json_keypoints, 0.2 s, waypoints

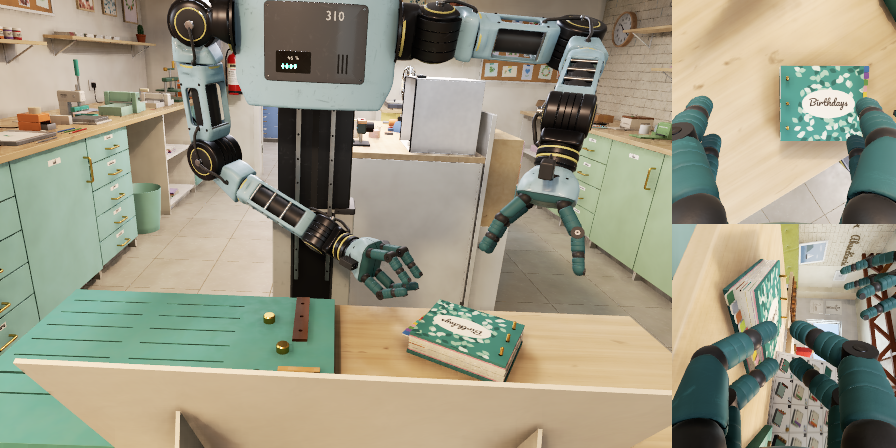R 309 189 69, 68 73 -13, 7 10 99, 9, tips 18 -13 131, 19 12 131, -19 13 131, -19 -12 131. L 426 348 180, 36 -23 -91, -54 -84 0, 112, tips 18 66 131, 19 -66 131, -19 -66 131, -19 66 131. Base. Camera 1062 40 441, -94 2 -33, 0 100 4
{"right": {"points": [228.1, 101.8, 84.6, 308.0, 187.5, 55.0, 310.2, 190.5, 83.7], "thumb": [18.5, -12.6, 130.9], "index": [18.6, 12.5, 131.1], "middle": [-18.6, 12.5, 131.2], "ring": [-18.6, -12.5, 131.3]}, "left": {"points": [383.4, 375.7, 288.7, 390.3, 292.8, 180.0, 461.8, 403.4, 180.0], "thumb": [18.4, 66.3, 131.4], "index": [18.6, -65.7, 131.1], "middle": [-18.6, -65.9, 131.0], "ring": [-18.6, 66.3, 130.9]}, "base": [0.0, 0.0, 0.000]}

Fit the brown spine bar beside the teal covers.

{"right": {"points": [219.1, 101.3, 84.7, 299.1, 187.0, 55.1, 301.3, 190.0, 84.6], "thumb": [18.5, -13.1, 130.8], "index": [18.6, 12.3, 131.2], "middle": [-18.6, 12.1, 130.8], "ring": [-18.6, -13.0, 131.2]}, "left": {"points": [383.8, 375.5, 288.7, 390.7, 292.6, 180.0, 462.2, 403.2, 180.0], "thumb": [18.4, 65.9, 131.6], "index": [18.6, -66.1, 131.0], "middle": [-18.6, -65.8, 130.6], "ring": [-18.6, 65.9, 130.8]}, "base": [0.1, -0.2, 0.000]}
